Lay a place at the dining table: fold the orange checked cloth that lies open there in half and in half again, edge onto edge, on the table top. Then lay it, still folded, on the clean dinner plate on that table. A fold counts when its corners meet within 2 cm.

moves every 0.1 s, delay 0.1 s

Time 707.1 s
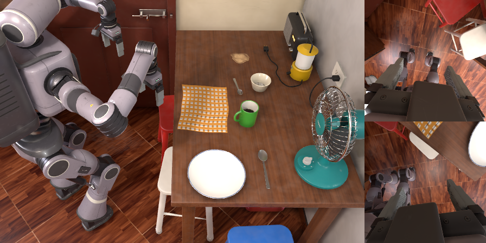C548 R472730492501600501571500429094e449689425 L422743584500600500571500430094e362697622

hold
R501500500
R504501501502502501500
R509502502504504501500
R516504503506507502500e506515500
R522508505508510504500e509522501
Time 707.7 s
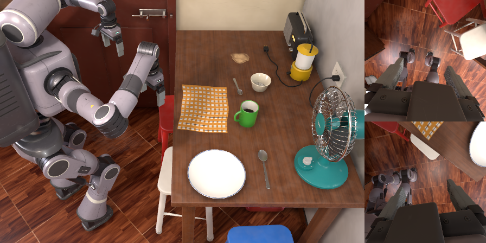C548 R474730493500600504568503427094e449690425 L422743585500600500571500430094e362697622

R528512506510512505500e511527503
R533516508510513506500e513530505
R536520510510515507500e516532509
R538527513509516508500
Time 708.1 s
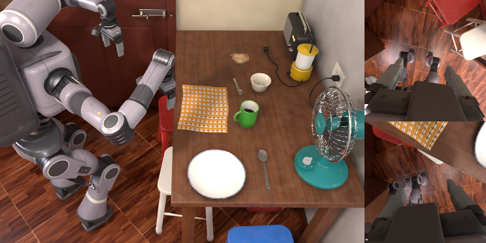C548 R486735495494598518555518418094e454701426 L422743584500600500571500430094e362697622

R539533518508516508500e519536519
R537540522506515509500e520534526
R535543527503514509500e521530533
R531545532500512508500e522524539
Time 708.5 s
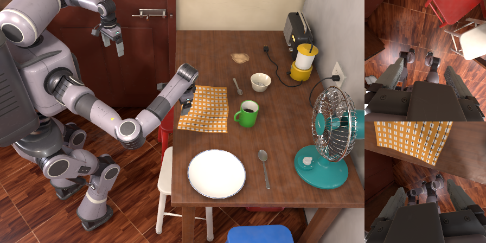C548 R502749502486594531531534411094e462716435 L422743584500600500571500430094e362697622

R527543535497511507500e521519544
R523541537494509505500e519515548
R521536538491508502500e517508551
R519529536490506499500e514503551
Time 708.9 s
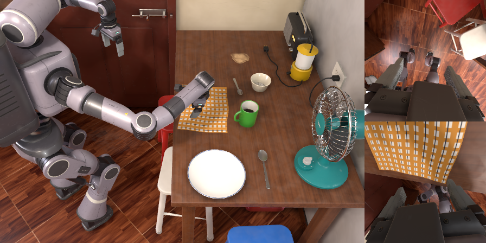C548 R514767517480593531512533407094e470725453 L422743584500600500571500430094e362697622

R517521533489505497500e510497549
R517514528489505495500e507493545
R518506524489504493500e504490542
R517500520489504492500e501488538
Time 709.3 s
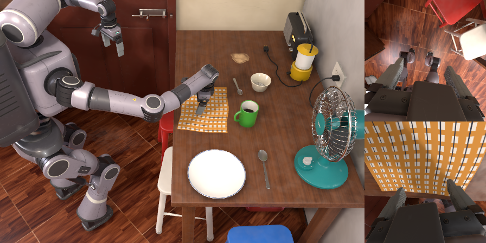C548 R521777531484597517505518402094e475725475 L422743585500600500571500430094e362697622

R515496516491503492500e500488532
R513493512493502492500e500489525
R511493508494502493500e499490518
R508494505496502495500e499494512
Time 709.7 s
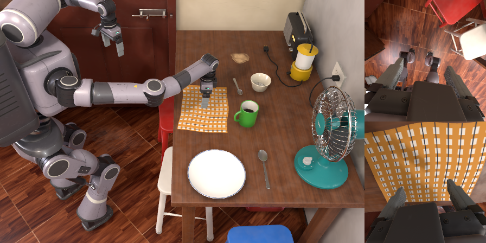C548 R527776538495600504502504400094e475720489 L422743585500600500571500430094e362697622

R504496503
R502499501499500499500
hold
R500500500500500500500
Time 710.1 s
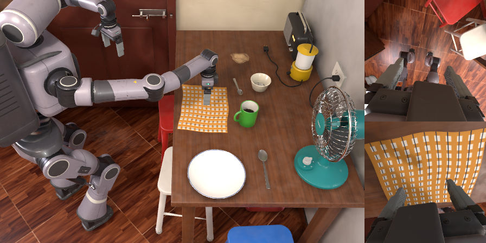C548 R530774540500600500500500400094e475718493 L422743584500600500571500430094e362697622

hold
R499502499
R498508499
R498514498
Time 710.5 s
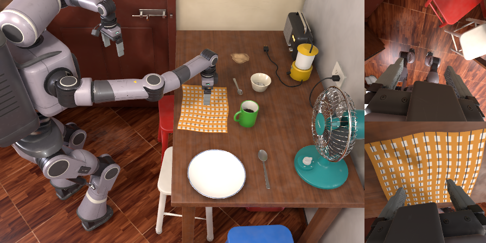C548 R529775540500600500500500400094e475718493 L422743585500600500571500430094e362697622

R498517497
R498517497500501500500
R499516498
R499516499
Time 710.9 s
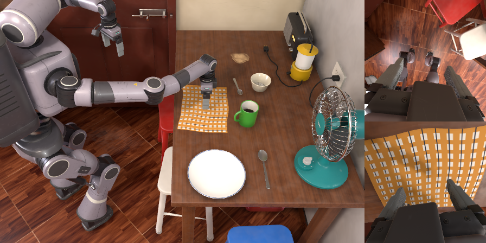C548 R529781538500600500500500400094e475721491 L422743585500600500571500430094e362697622

R499516499
R499515499
R500511500
R500506501
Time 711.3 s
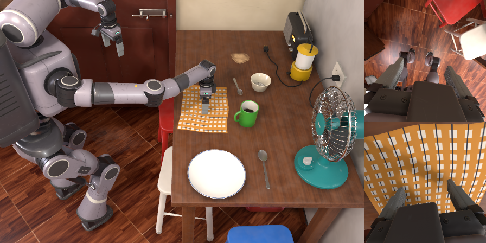C548 R528788538500600500499500400094e474724491 L422743585500600500571500430094e362697622

R500504501
R500504500
R500505500
R500504500
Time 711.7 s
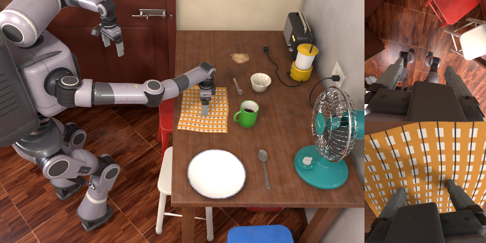C548 R528790538500600500499500400094e474725492 L422743585500600500571500430094e362697622

R500505499
hold
hold
R500505499500501500490
R500505499500501500490
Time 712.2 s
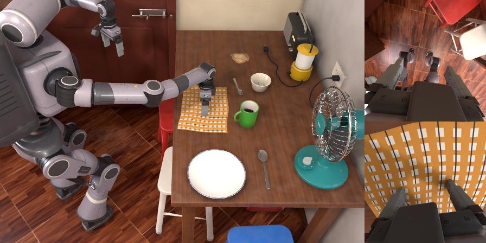C548 R528790538500600501499501400093e474726492 L422743584500600500571500430094e362697622

R500505499499500501490
hold
R500505499500500500490
R499505499500500500490
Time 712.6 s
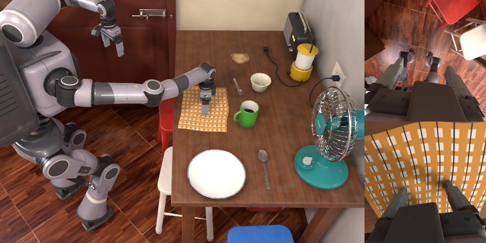C548 R528790538500600501499501400084e474725493 L422743585500600500571500430094e362697622

R499505499499500500490
hold
R500504499500500501490
R500505499500500501490
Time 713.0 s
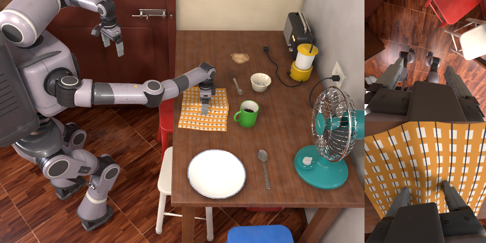C548 R528790538501600500499500400074e474726492 L422743584500600500571500430094e362697622

R500505499499500500490
hold
R500504499500500500497
hold
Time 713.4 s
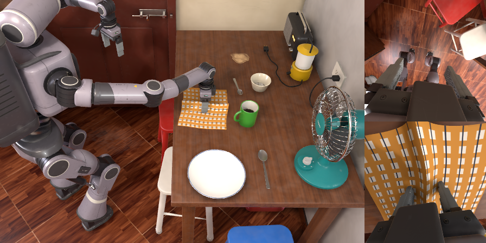C548 R528790538501600500499500400054e474725492 L422743584500600500571500430094e362697622

R499505499500500501490
R499505499499500501490
R499505500499500500490
R499505499500500500490
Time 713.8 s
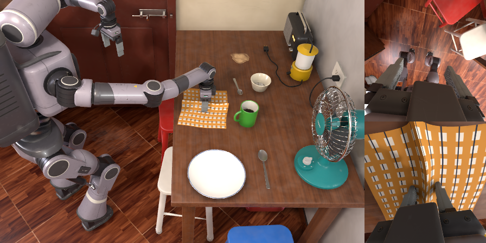C548 R528790538500600500499500400033e474725492 L422743584500600500571500430094e362697622

R500505498500500501492
hold
hold
hold
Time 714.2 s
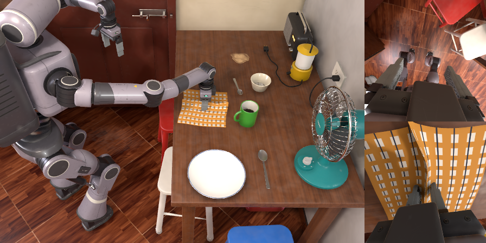C548 R528790538500600501499501400024e474726492 L422743584500600500571500430094e362697622

R500505500500500500490
R500505500500500500490
R499505499500500500492
R499505499499500500492
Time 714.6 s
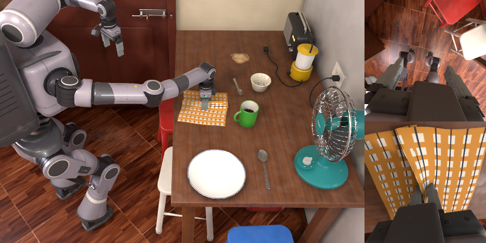C548 R528790538500600501499501400015e474726492 L422743584500600500571500430094e362697622

R500505499499500501492
hold
hold
R499505499500500500500
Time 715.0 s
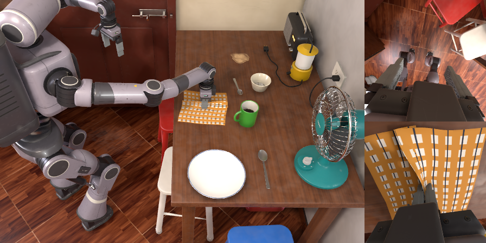C548 R528790538500600500499500400007e474725493 L422743585500600500571500430094e362697622

hold
hold
hold
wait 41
R500491500
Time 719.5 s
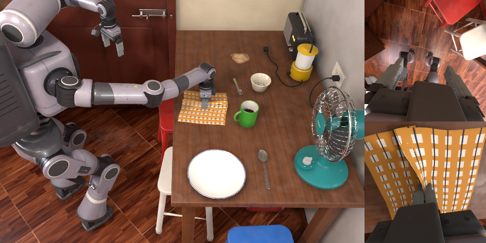C548 R528790538500600501499501400007e474726492 L422743585500600500571500430094e362697622

R500480499
R499470497
R497468493
R495470487
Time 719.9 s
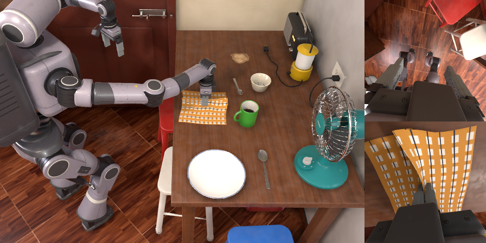C548 R528783538500600500499500400006e475722489 L422743585500600500571500430094e362697622

R492474482
R490479476
R489483472
R488487470
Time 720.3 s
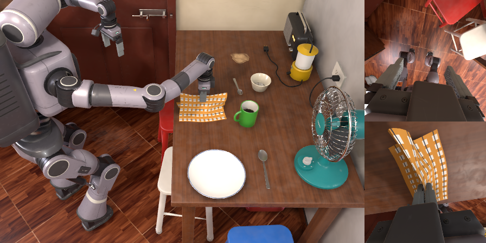C548 R525772530500600501499501400006e476718477 L422743585500600500571500430094e362697622

R488489470499500501500
R487490470
R487490470
R488489469
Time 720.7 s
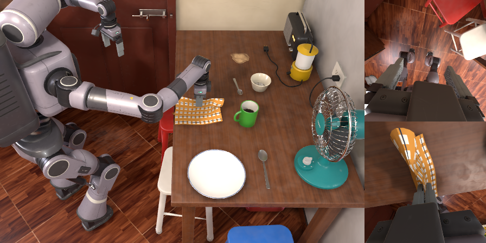C548 R520766518500600500499500400006e474716462 L422743585500600500571500430094e362697622

R488489470
R489491474
R491493478
R495496487
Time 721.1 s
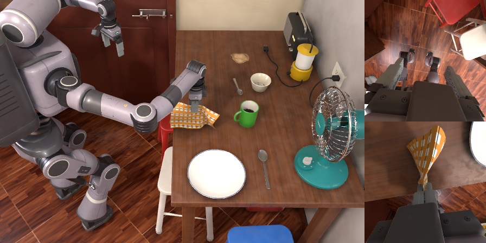C548 R515762505500600500499500400006e470714449 L422743585500600500571500430094e362697622

hold
hold
R500500500
hold
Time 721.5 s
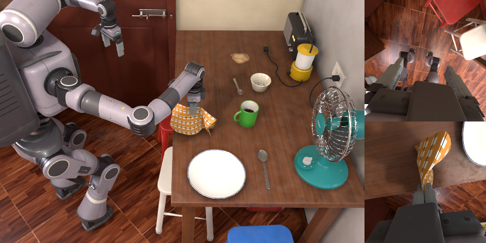C548 R514761502500600500499500400006e469714446 L422743585500600500571500430094e362697622

hold
hold
hold
hold
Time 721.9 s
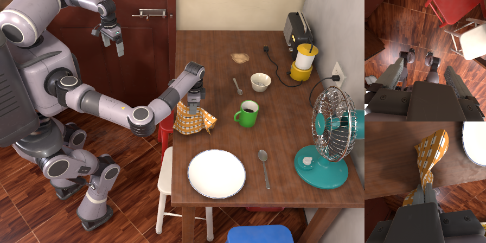C548 R514761502500600500499500400006e469714446 L422743585500600500571500430094e362697622

hold
hold
hold
hold
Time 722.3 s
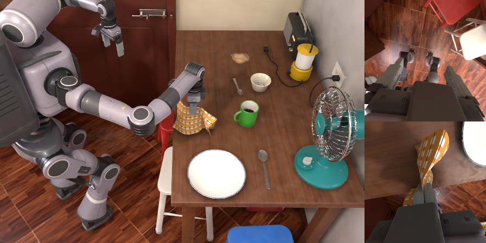C548 R514761502500600500499500400006e469714446 L422743585500600500571500430094e362697622

hold
hold
hold
hold
